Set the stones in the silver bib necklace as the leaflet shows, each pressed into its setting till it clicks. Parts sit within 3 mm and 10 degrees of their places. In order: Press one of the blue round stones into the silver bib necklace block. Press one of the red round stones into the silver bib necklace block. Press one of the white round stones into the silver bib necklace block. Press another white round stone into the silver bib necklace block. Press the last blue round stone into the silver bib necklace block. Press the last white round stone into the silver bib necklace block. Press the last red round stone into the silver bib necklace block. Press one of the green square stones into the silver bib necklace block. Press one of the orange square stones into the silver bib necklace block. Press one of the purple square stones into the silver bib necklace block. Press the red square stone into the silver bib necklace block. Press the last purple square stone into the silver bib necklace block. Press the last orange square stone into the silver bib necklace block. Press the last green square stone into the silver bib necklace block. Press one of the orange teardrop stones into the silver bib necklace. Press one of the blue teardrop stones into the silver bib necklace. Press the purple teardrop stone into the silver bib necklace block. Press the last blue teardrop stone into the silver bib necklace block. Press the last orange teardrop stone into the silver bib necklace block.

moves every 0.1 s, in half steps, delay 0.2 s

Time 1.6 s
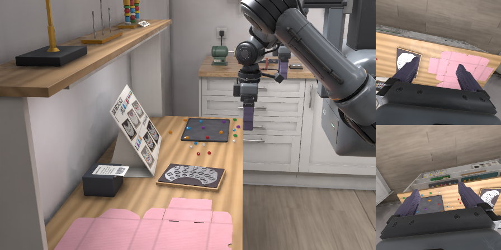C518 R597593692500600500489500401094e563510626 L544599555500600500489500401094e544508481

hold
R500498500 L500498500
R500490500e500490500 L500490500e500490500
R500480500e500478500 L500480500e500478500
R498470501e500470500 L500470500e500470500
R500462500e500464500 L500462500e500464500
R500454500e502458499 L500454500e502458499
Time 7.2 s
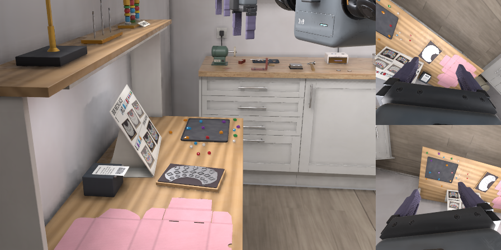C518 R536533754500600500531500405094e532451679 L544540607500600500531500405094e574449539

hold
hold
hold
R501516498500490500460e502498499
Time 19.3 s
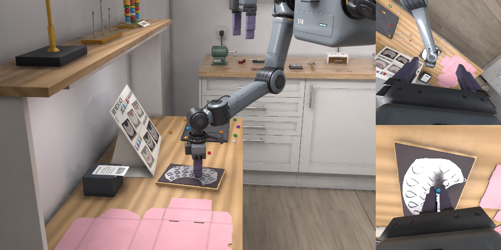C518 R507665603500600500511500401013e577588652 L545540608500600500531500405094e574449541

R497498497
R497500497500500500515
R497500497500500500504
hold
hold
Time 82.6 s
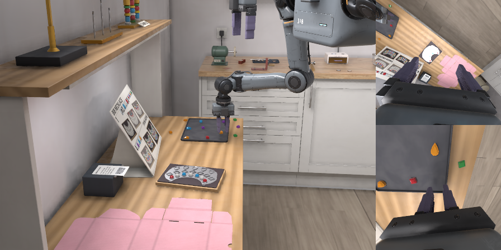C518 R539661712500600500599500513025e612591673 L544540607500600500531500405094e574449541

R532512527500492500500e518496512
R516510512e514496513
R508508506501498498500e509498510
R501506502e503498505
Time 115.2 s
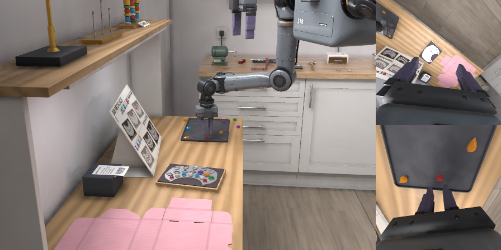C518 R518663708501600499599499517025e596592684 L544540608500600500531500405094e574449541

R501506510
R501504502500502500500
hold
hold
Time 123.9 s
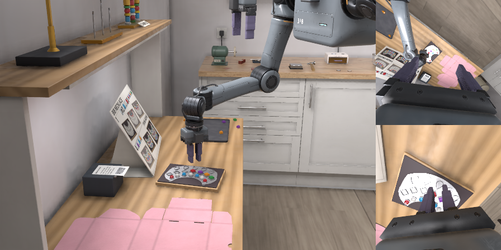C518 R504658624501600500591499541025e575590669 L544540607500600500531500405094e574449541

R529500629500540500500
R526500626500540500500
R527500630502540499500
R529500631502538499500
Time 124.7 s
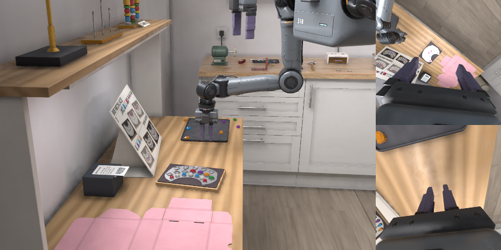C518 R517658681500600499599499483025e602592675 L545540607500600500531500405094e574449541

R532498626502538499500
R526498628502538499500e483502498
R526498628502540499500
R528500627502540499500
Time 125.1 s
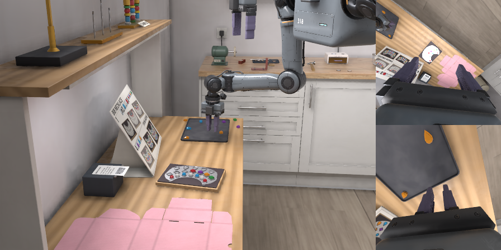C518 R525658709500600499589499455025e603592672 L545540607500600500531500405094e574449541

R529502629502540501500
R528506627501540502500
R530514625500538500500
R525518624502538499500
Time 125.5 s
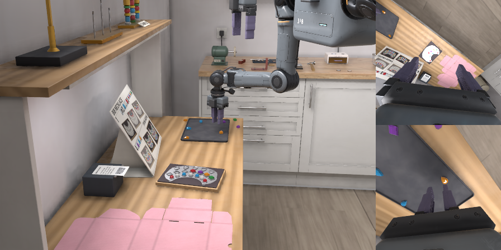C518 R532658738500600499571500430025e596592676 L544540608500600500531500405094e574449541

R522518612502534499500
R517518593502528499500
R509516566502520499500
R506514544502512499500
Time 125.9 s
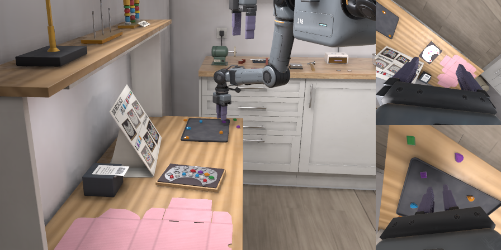C518 R539662763500600499550499413025e590591691 L545540608500600500531500405094e574449541

R504510522500506500500
R500506508
R499504502
hold
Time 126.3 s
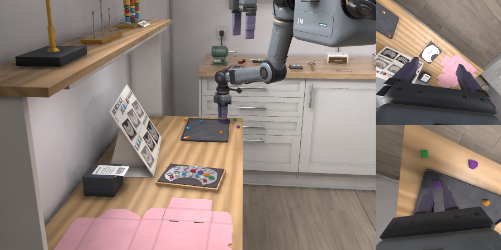C518 R540665771500600499542499409025e588588700 L544540608500600500531500405094e574449541

hold
hold
R499508498
R500516500500502500500
R501516502
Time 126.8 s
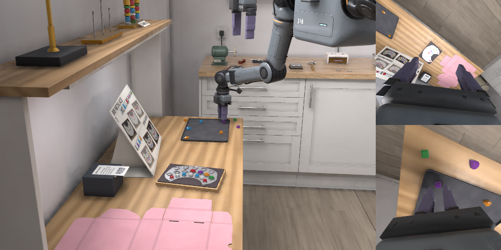C518 R540665772500600499542499409025e588588700 L544540607500600500531500405094e574449541

R501512502
R498510501
R498508499
hold
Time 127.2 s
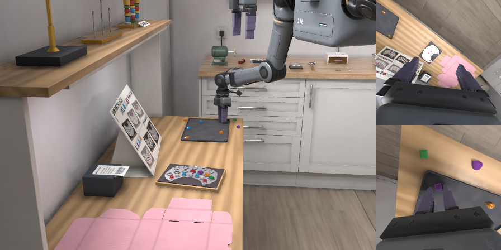C518 R540668772500600499541499409025e588588702 L544540608500600500531500405094e574449541

hold
R500500500500500500475
hold
hold
hold
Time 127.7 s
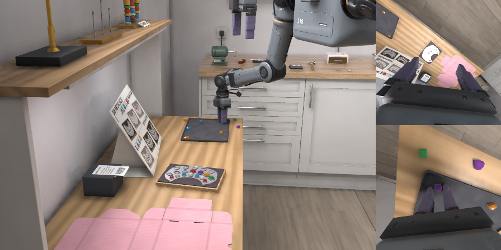C518 R540669772500600499541499409025e588587702 L544540607500600500531500405094e574449541

hold
hold
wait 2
R500488500
R499476498
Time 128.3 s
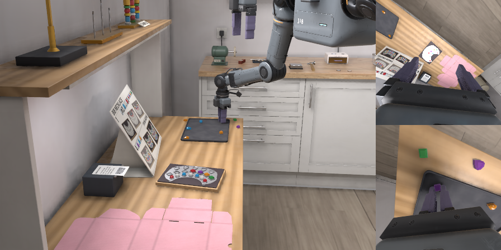C518 R540669772500600499541499409014e588587702 L544540607500600500531500405094e574449541

R496468485500504500500
R491466467500508500500
R483472436500516500500
R476478411500524500500
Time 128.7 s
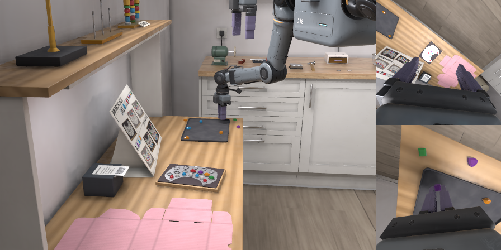C518 R539664769499600500539500408014e588588699 L544540608500600500531500405094e574449541

R468484389499530498500
R463486379499532498500
R464488375500532500500
R470494373498532501500
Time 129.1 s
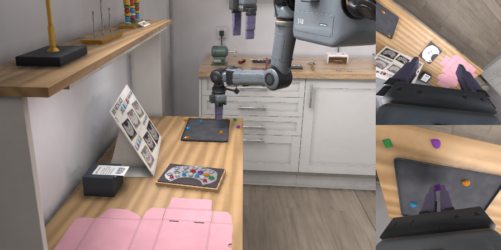C518 R533659749500600500521500402014e591592684 L544540607500600500531500405094e574449541

R469500376498534501500
R465502379500534500500
R463502379500532500500
R463502377498532501500
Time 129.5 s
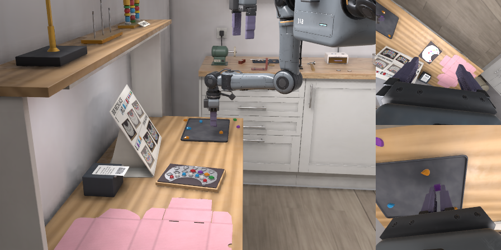C518 R525658721500600500496500400014e599592672 L544540607500600500531500405094e574449541

R465500377498532501500
R467498376500534500500
R467500378500534500500
R465500377498532501500
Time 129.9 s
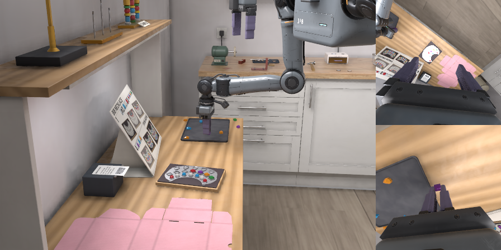C518 R517658694500600500471500404014e604592672 L544540607500600500531500405094e574449541

R464500373498532501500
R464502373498532501500
R464500375500532500500
R462498376500534500500
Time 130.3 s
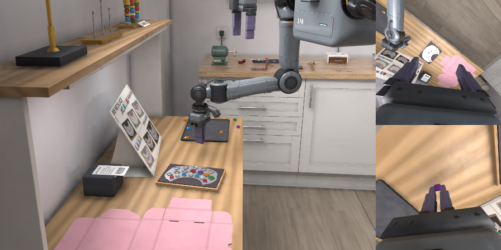C518 R509658666500600500448500415014e599592674 L544540607500600500531500405094e574449541

R465498377498534501500
R467500376498532501500
R470500388500528500500
R472500404501524502500
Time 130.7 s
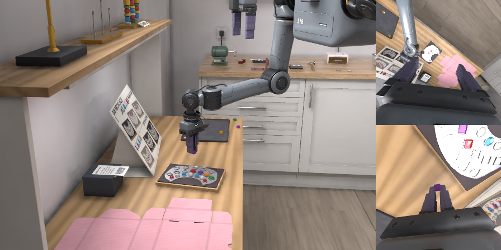C518 R501658639500600500428500431014e585592668 L544540608500600500531500405094e574449541

R478504427501520502500
R485506444500516500500
R490508463498510501500
R494510477498506501500
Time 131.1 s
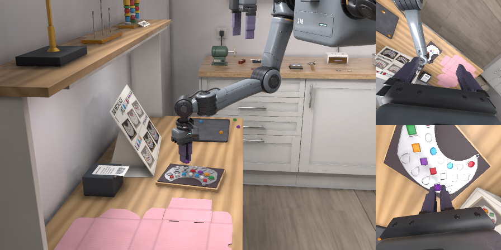C518 R495659621499600501417500444014e574588656 L544540607500600500531500405094e574449541

R499510490
R498508494
R498506499
R500504500
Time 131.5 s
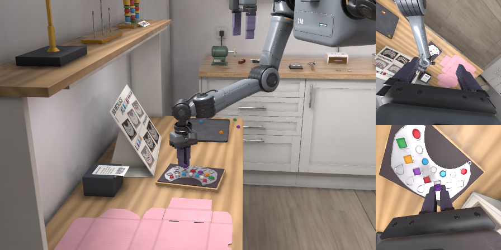C518 R494661615500600500414500448014e571585651 L545540607500600500531500405094e574449541

R501502502
hold
hold
hold
R502506501
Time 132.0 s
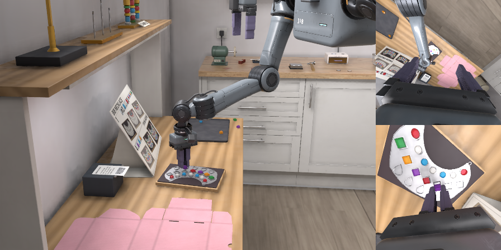C518 R493662615500600500414500448014e571585650 L544540607500600500531500405094e574449541

R502512501500502500500
R502514501
R500510500
R498508501
R498508501
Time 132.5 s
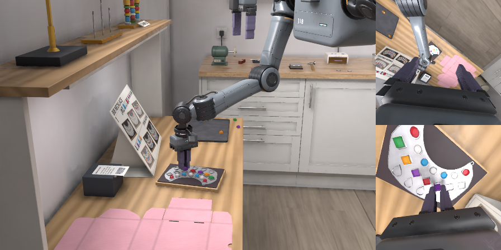C518 R494664615500600500414500449014e571585650 L544540607500600500531500405094e574449541

R500508500
R502508499
hold
R502506499
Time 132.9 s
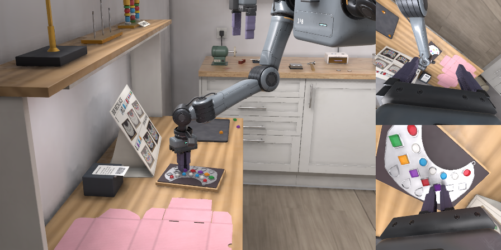C518 R494665616500600500414500449014e571585649 L544540608500600500531500405094e574449541

hold
hold
R502502499
R502500499
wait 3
R500502500500500500515
R500502500500500500504
hold
hold
R500502500
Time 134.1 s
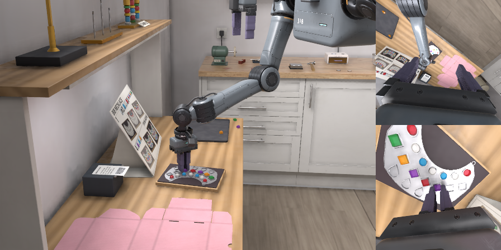C518 R494665616499600500414499449014e571585649 L544540608500600500531500405094e574449541

hold
hold
R499484498
R499468498
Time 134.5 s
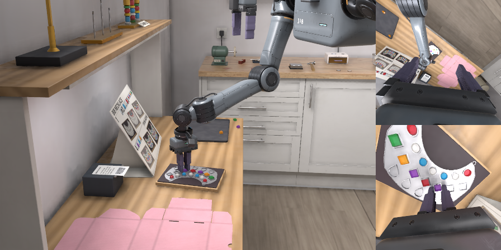C518 R494666616499600500414499449018e571585649 L544540608500600500531500405094e574449541

R500462500
R501466502
R500480500
hold
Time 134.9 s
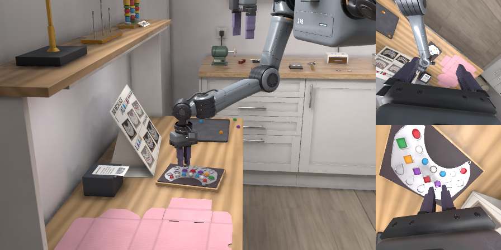C518 R494660616499600500414499449018e571586651 L544540607500600500531500405094e574449541

R500500500
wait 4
R499500502
hold
hold
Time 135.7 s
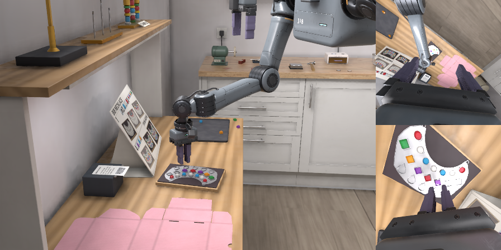C518 R494658616499600500414499449018e571586652 L544540607500600500531500405094e574449541

hold
B503497500
B512489500
B523478500
B531470500
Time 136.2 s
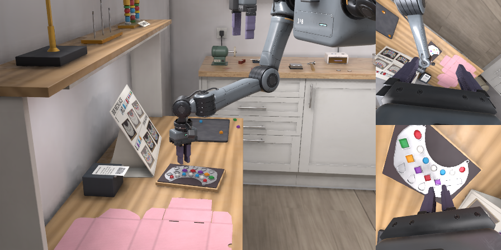C518 R494658616499600500414499449018e571586652 L544540608500600500531500405094e574449541

B531470500
B525476500
B513488500
hold
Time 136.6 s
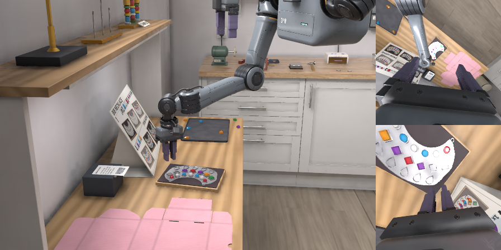C518 R478657624499600500414499449018e556586659 L529540615500600500531500405094e559449548

hold
hold
hold
hold
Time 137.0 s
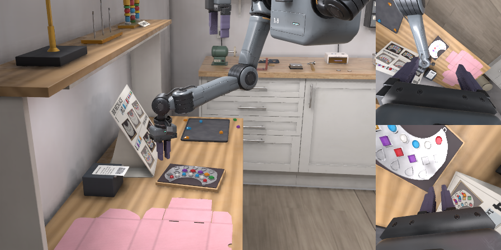C518 R475658625499600500414499449018e552586661 L525540616500600500531500405094e555449550

hold
R502500516500498500512
R503500534500494500500
R505502565500488500500
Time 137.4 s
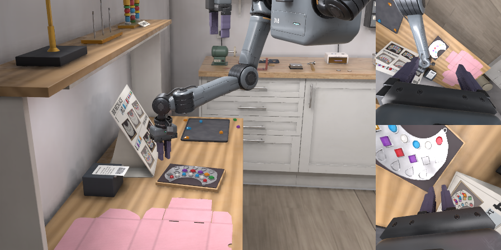C518 R475658625499600500414499449018e552586661 L525540617500600500531500405094e555449550

R508502591500486500500
R511500611500482500500
R511498619500480500500
R508500622500480500500
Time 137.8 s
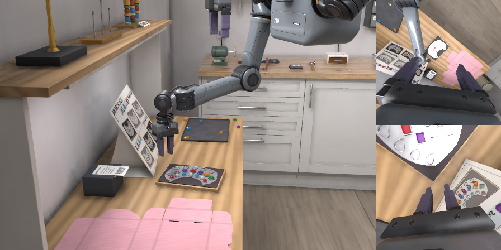C518 R475658635499600500417499444030e557589669 L525540616500600500531500405094e555449550

R504502623500480500500
R506502623500480500500
R511502624502480499500
R512504621502480499500
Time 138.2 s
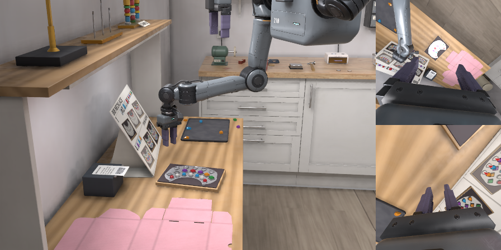C518 R478658665499600499428499431030e565592678 L525540617500600500531500405094e555449550

R510502620500478500500
R508502620500480500500
R508502622502480499500
R509498624502480499500
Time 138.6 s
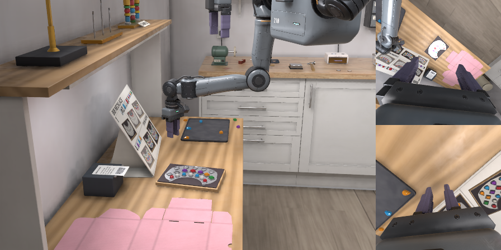C518 R481658692499600499440499420030e569592682 L525540617500600500531500405094e555449550

R513496625500480500500
R515498624500480500500
R513500625502480501500
R511498625502480501500
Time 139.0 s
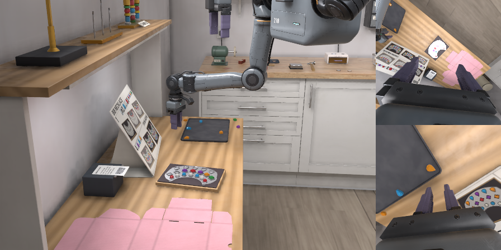C518 R483658720499600499454499411030e566592686 L525540617500600500531500405094e555449550

R511498625500480500500
R510504628500480500500
R509512626502480499500
R510518613502482499500
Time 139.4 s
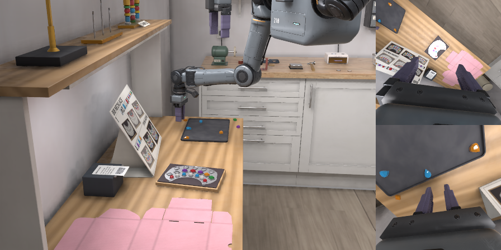C518 R486658747499600499468499405030e559590696 L525540617500600500531500405094e555449550

R510522597500484500500
R508520575500488500500
R505516557502490501500
R502516537
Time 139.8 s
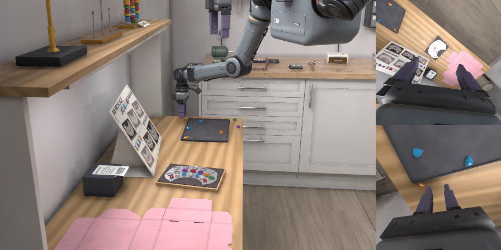C518 R489661770500600499480499402030e551583712 L525540617500600500531500405094e555449550

R502514522500496500500
R501510512
R500506508
R501506502
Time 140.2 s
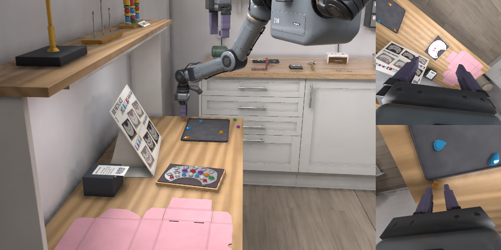C518 R490665782499600499487499401030e548578721 L525540617500600500531500405094e555449550

hold
R500502500
hold
hold
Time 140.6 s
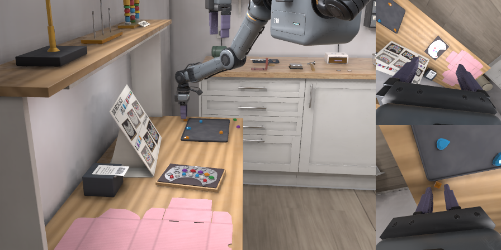C518 R490666783499600499488499401030e547577722 L525540617500600500531500405094e555449550

hold
hold
hold
R502500499
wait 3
